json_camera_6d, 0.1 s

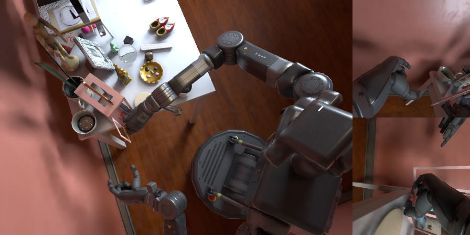R -186 7 1015, -59 -8 81, -40 90 -20, 22, tips 17 21 107, 17 72 108, 6 44 67, -10 41 60, -21 40 54. L -191 202 870, -45 -57 69, 84 -53 11, 52, tips 15 -1 124, 15 -92 125, 6 -44 74, -10 -40 66, -21 -39 59. Camera 1005, 0 -21 -98
{"right": {"position": [-0.186, 0.007, 1.015], "rotation": [0.707, 0.437, 0.556, -0.396, 0.896, -0.201], "gripper": 0.022, "thumb": [0.017, 0.021, 0.107], "index": [0.017, 0.072, 0.108], "middle": [0.006, 0.044, 0.067], "ring": [-0.010, 0.041, 0.060], "little": [-0.021, 0.040, 0.054]}, "left": {"position": [-0.191, 0.202, 0.870], "rotation": [-0.302, -0.630, -0.716, 0.839, -0.532, 0.115], "gripper": 0.052, "thumb": [0.015, -0.001, 0.124], "index": [0.015, -0.092, 0.125], "middle": [0.006, -0.044, 0.074], "ring": [-0.010, -0.040, 0.066], "little": [-0.021, -0.039, 0.059]}}

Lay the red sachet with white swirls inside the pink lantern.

{"right": {"position": [-0.186, 0.008, 1.017], "rotation": [0.707, 0.437, 0.556, -0.396, 0.896, -0.201], "gripper": 0.019, "thumb": [0.017, 0.023, 0.106], "index": [0.017, 0.069, 0.107], "middle": [0.006, 0.044, 0.067], "ring": [-0.010, 0.041, 0.060], "little": [-0.021, 0.040, 0.055]}, "left": {"position": [-0.191, 0.202, 0.870], "rotation": [-0.301, -0.630, -0.715, 0.839, -0.532, 0.116], "gripper": 0.052, "thumb": [0.016, -0.001, 0.124], "index": [0.015, -0.092, 0.125], "middle": [0.006, -0.044, 0.074], "ring": [-0.010, -0.040, 0.066], "little": [-0.021, -0.039, 0.059]}}
